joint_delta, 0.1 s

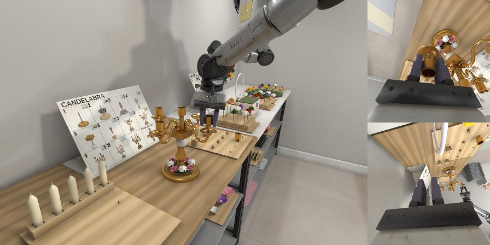R joints -38 23 12 140 52 -79 -49, 222 -255 301, 28 49 -82, -86 50 0, 15. L joints 15 79 -66 122 49 -56 -51, 260 402 235, 2 -1 -100, 97 -23 2, 29. Torso joints 634. Base. Camera 333 1071 473, 1 -94 -34, -100 -2 2

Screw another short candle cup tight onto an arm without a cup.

L500499500499499500501492 B500500500
